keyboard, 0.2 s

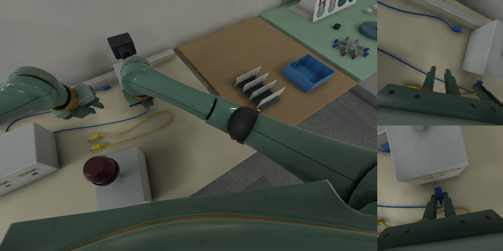R -159 469 355, -17 93 33, 89 0 45, 16. L -319 442 306, 3 91 41, 85 -24 47, 23. Base. Camera 513, 0 88 47, 100 0 0

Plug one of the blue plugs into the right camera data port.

R> a2 w3 x16
